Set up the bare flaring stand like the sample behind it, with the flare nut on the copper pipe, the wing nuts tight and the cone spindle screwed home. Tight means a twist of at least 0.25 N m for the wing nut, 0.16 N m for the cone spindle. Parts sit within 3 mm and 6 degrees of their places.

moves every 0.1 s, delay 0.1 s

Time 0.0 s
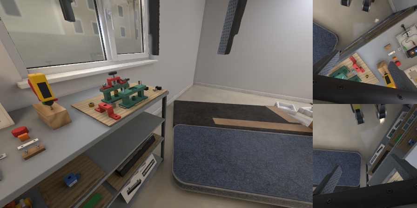C527 R515503301500600500401500484110e576482283 L446490310500600500401500485110e431469248 E491527

hold
R500498500 L500498500
R500493500e500493500 L500493500e500493500
R500486500e501485500 L500486500e499485499
R500480500e500480500 L500480500e500480500
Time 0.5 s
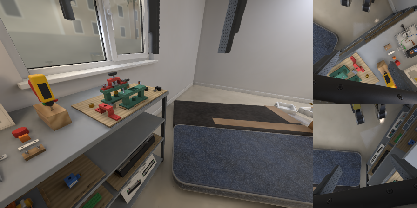C527 R515502301500600500401500484110e576483283 L446489310500600500401500485110e431470249 E491527

R500475500e498478499 L500475500e505479501
R500474500e497478499 L500474500e511477500
R500477500e499479500 L500477500e506478499
R500480500e500480500 L500480500e499480500
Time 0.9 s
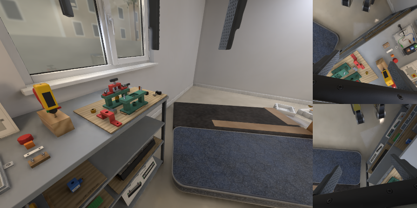C527 R515501301500600500401500484110e575482282 L446488310500600500401500484110e434470249 E491527

R500481500e501480500 L500481500e497480500
R500480500e500480500 L500480500e501479500
R500480500e500480500 L500480500e500480500
R500481500e500480500 L500480500e498480500
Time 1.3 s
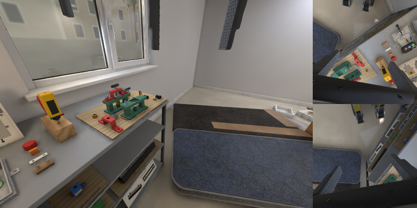C527 R515501301500600500401500484110e575482282 L446488310500600500401500484110e434470249 E491527

R500481500e500480500 L500481500e498480500
R500480500e500480500 L500480500e501480500
R500482500e501481501 L500482500e494482501
R500488500e503483501 L500488500e491483499
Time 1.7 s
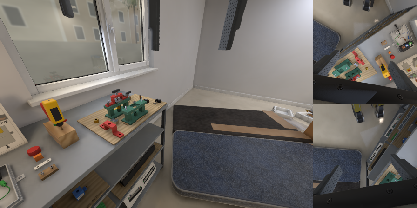C527 R515501301500600500401500484110e575482282 L446488310500600500401500484110e433470249 E491527

hold
hold
hold
hold
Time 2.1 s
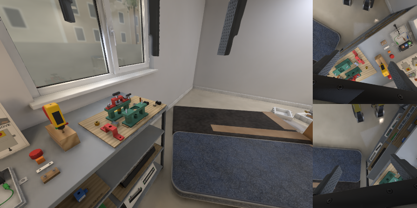C527 R515503301500600500401500484110e576482283 L446490310500600500401500484110e431469248 E491527

hold
B502500498
B509500491
B519500480
L501500503 B529499469
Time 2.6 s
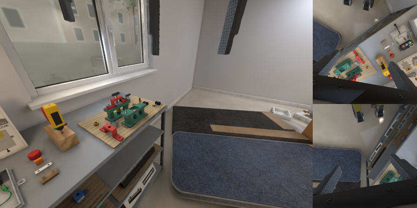C527 R515503301500600500401500484110e576482283 L446489310500600501401500485110e431470249 E491527

B539498460
R501500501 B547498452
B553498445
B558497440
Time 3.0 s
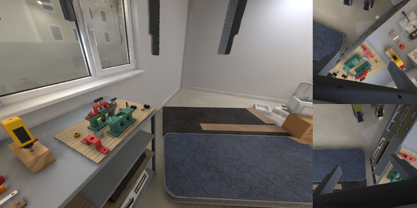C527 R515503301500600500401500484110e576482283 L446489310500600501401500484110e431470249 E491527

L501500501 B562496435
B565496432
B566496431
R501500500 B566496431
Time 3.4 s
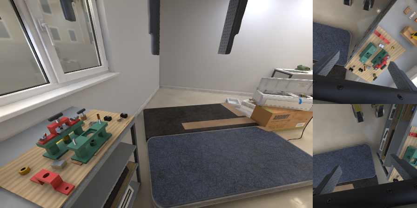C527 R515503301500600500401500484110e576482283 L446489310500600500401500485110e432470249 E491527

B564496433
B560496437
L501500499 B555496442
B549497448
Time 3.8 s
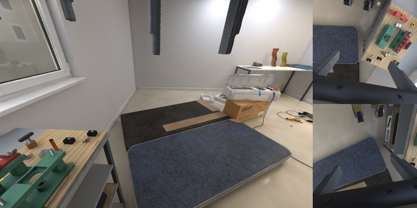C527 R515503301500600500401500484110e577482284 L446489310500600500401500485110e432469253 E491527

B542498456
B534499465
R499499499 B524500475
L499499498 B514500485
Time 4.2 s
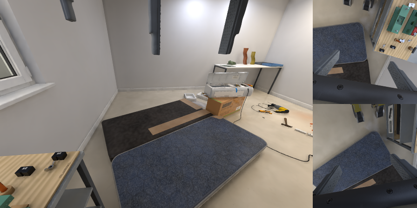C527 R515503301500600500401500484110e576482283 L446490310500600500401500484110e432469250 E491527

hold
B501500503
B500500509
B500500515
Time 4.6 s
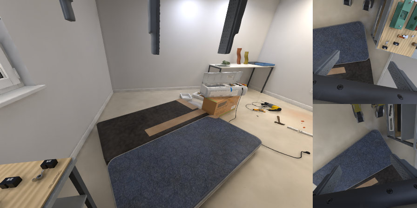C527 R515502301500600500401500484110e575482283 L446489310500600500401500484110e431470249 E491527

B500500521
R499500499 L499500499 B500500527
B501500532
R499500500 B501500538
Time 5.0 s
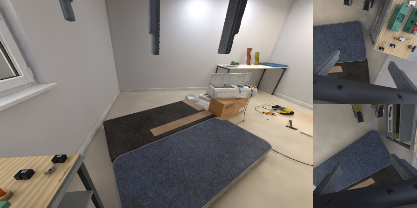C527 R515502301500600500401500484110e576482283 L446489310500600500401500484110e431469249 E491527

B500500543
B500500548
B500500553
L499500500 B500500558
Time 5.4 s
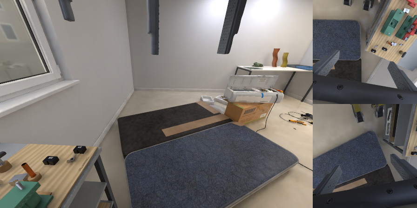C527 R515502301500600500401500484110e576482283 L446489310500600500401500484110e431469249 E491527

B500500562
R499500500 B500500566
B500500569
B500500572
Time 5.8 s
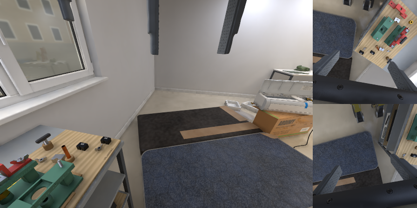C527 R514503301500600500401500484110e574482285 L446489310500600500401500484110e430469246 E491527

B500500575
B500500578
B500500580
B500500582
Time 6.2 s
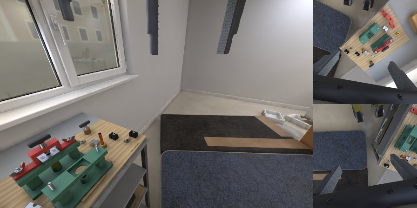C527 R514503301500600500401500484110e573482285 L446489310500600500401500484110e430469246 E491527

B500500583
B500500583
B500500583
B500500583
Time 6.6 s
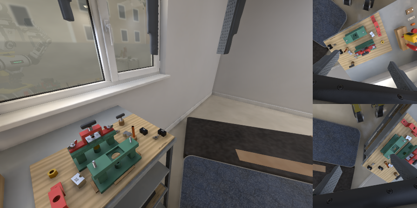C527 R514503301500600500401500484110e575482283 L446489310500600500401500484110e431469248 E491527

B500500583
B500500582
B500500580
B500500578
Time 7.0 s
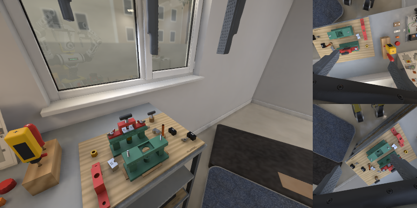C527 R514503301500600500401500484110e575482283 L446489310500600500401500484110e431469248 E491527

B500500576
B500500574
B500500571
B500500567
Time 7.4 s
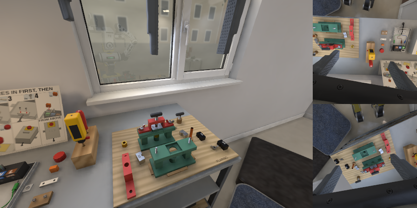C527 R514503301500600500401500484110e574482285 L446489310500600500401500484110e430469246 E491527

B500500563
B500500559
B500500555
B500500550
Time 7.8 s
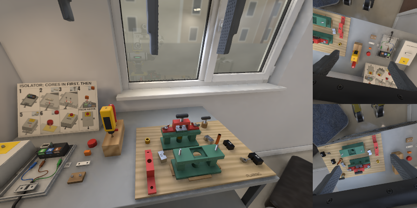C527 R514503301500600500401500484110e575482283 L446489310500600500401500484110e431469248 E491527

R501500500 B500500545
B500500540
L501500500 B500500535
B500500529
